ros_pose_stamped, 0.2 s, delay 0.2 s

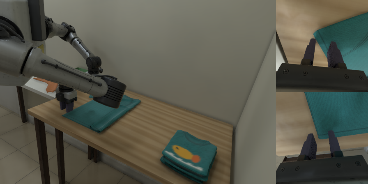R 178 96 42, 0 0 -100, 78 -62 0, 30. L 299 383 40, 0 0 -100, 77 -64 0, 30. Base. Camera 332 -771 533, 22 89 -40, 98 -18 12
right_pose: {position: {x: 0.1784, y: 0.0955, z: 0.0419}, orientation: {x: -0.901, y: -0.434, z: 0.002, w: 0.001}}
right_gripper: {position: 0.0300}
left_pose: {position: {x: 0.2985, y: 0.3828, z: 0.0401}, orientation: {x: 0.905, y: 0.425, z: -0.003, w: 0.001}}
left_gripper: {position: 0.0300}
base: {forward: 0.0000, left: 0.0000, turn_left: 0.000}

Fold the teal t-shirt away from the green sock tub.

right_pose: {position: {x: 0.1785, y: 0.0956, z: 0.0420}, orientation: {x: -0.901, y: -0.434, z: 0.002, w: 0.001}}
left_pose: {position: {x: 0.2976, y: 0.3837, z: 0.0374}, orientation: {x: 0.899, y: 0.438, z: -0.002, w: 0.001}}
